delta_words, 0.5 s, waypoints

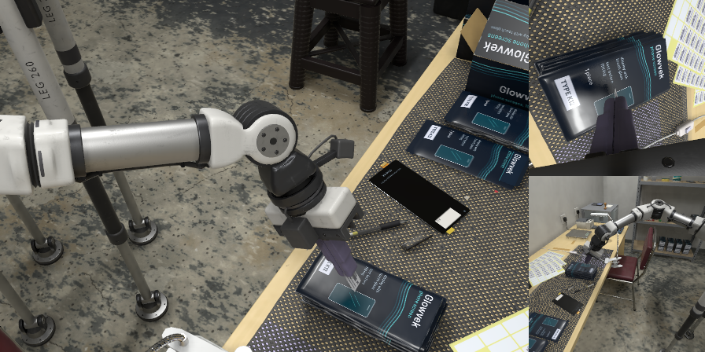R 57 641 405, 42 87 -26, 74 -49 -46, 0. Camera 1492, -6 75 66, 100 8 0

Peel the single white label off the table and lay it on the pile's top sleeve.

R down 6 tipaway 0 open 24
